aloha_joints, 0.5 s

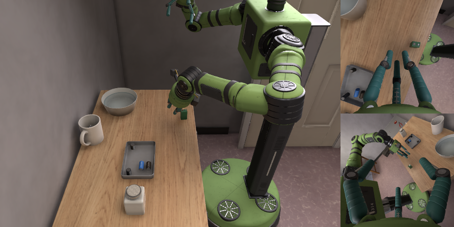R joints 60 33 -15 123 -77 88 4, 393 -48 376, 12 88 -45, 98 -19 -11, 102. L joints 101 74 -110 123 -80 51 -1, 427 202 105, 20 -48 -85, -72 -66 20, 25. Torso joints 830. Camera 447 985 715, 0 -77 -63, -100 1 0
[1.759, 1.300, -1.921, 2.146, -1.403, 0.888, -0.024, 0.25, 1.051, 0.580, -0.258, 2.140, -1.347, 1.531, 0.071, 1.00, 0.830]

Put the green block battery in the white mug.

[1.664, 1.383, -1.930, 2.205, -1.283, 0.850, -0.247, 0.25, 1.052, 0.580, -0.258, 2.142, -1.348, 1.531, 0.072, 1.00, 0.830]
